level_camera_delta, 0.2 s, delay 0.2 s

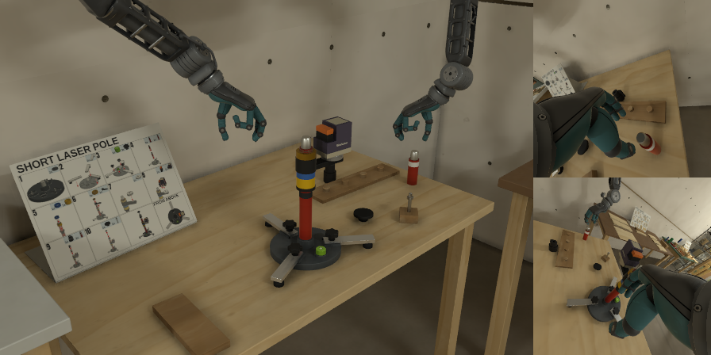R -75 493 1297, 0 100 0, 100 0 0, 57, tips 15 11 124, 24 82 125, 7 83 125, -10 40 66. L 433 640 1642, 0 100 0, 97 0 -25, 54, tips 15 -13 125, 24 -82 126, 6 -81 125, -10 -40 66. Base. Camera 805, -1 42 91, 100 2 0

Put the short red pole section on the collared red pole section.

R498500499500500500501t500499500i500500500r500500500 L498501499500500500499t500500500i500500500m500500500r500500500 B500516500
